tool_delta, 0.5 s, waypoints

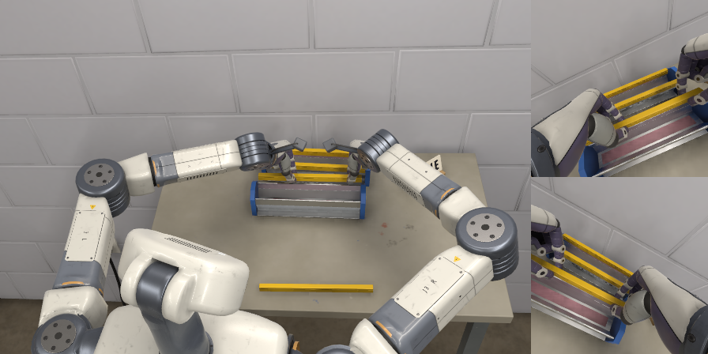R 127 1057 978, -21 98 2, 10 0 99, 3, tips 16 31 124, 16 55 126, 7 45 65, -10 42 58, -21 41 53. L -15 1062 996, 31 95 -3, -10 0 -99, 3, tips 16 -32 124, 16 -55 125, 6 -45 63, -10 -43 56, -22 -42 51. Camera 1155, -6 73 68, 100 8 0

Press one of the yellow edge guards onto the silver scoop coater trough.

R503504509500497497497t501507498i501492498m500499500r500500500l500501500 L491501511501502498497t502488496i502513495m500500500r500500500l501501501
